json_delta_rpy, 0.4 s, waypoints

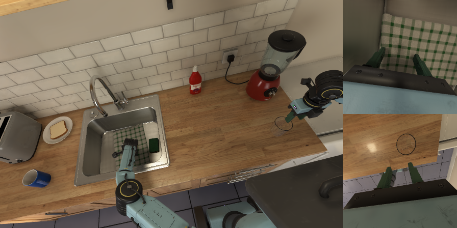R 396 -236 1129, 1 0 -100, 0 -100 0, 44. L 493 591 808, -1 37 -93, 100 -1 -1, 76. Camera 145 257 1773, 53 1 -85, -18 -98 -13

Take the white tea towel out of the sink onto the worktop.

{"right": {"position": {"x": -0.4, "y": 0.0, "z": 0.2}}, "left": {"position": {"x": -3.5, "y": 3.8, "z": -3.8}, "rotation": {"roll": 0.6, "pitch": 0.4, "yaw": 4.5}}}
